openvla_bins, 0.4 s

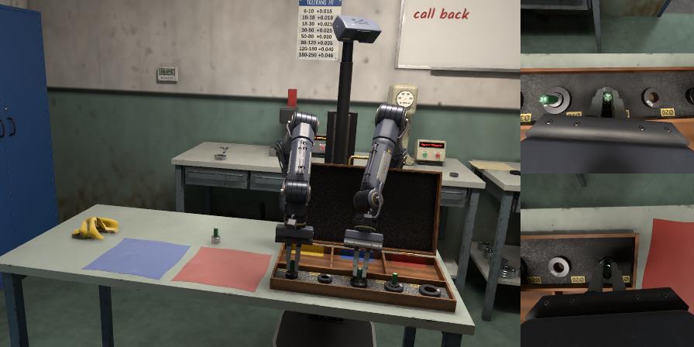R 97 279 1307, -5 99 9, -99 -6 11, 13. L 292 293 1270, -19 94 -30, -96 -10 28, 15. Base. Camera 636, 3 -97 -24

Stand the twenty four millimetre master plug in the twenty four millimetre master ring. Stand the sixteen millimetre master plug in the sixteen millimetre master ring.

128 129 128 127 128 127 93 128 130 129 128 128 128 92 128 128 128
